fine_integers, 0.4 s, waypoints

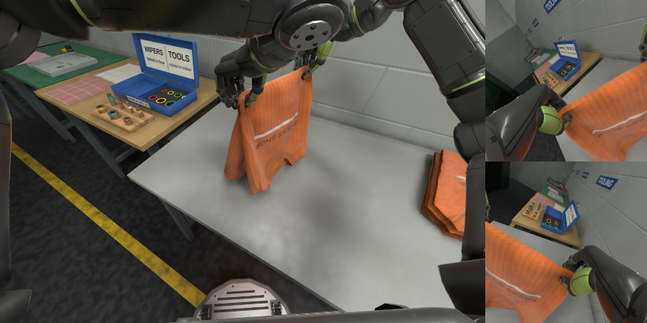R 585 -195 1130, 3 20 -98, 77 61 15, 1, tips 16 42 123, 22 58 126, 3 58 126, -13 51 122, -28 52 109. L 455 -33 1130, 20 -1 -98, -78 -61 -15, 1, tips 14 -41 123, 17 -58 125, 3 -56 124, -13 -50 121, -28 -53 109. Base. Head -3 48. Camera 102 -7 1325, 67 -3 -74, -5 -100 0
58506,-19492,113005,-13210,-27708,-2965,133,1591,4164,12281,2244,5786,12608,321,5809,12554,-1297,5102,12178,-2764,5248,10932,45509,-3259,113036,-27354,13497,-2913,70,1447,-4101,12265,1687,-5780,12523,312,-5561,12450,-1281,-5043,12130,-2785,-5252,10948,0,0,0,-527,8374

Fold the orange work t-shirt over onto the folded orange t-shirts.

55447,-17266,117141,-15824,-26654,-3644,0,2034,7384,10464,1946,3498,11582,439,4601,11990,-1267,5041,12204,-2755,5244,10932,45661,1191,117093,-25822,15899,-3322,0,2015,-7285,10550,1999,-3549,11528,442,-4574,12011,-1280,-5034,12129,-2771,-5296,10947,8,-2,3,-530,8374
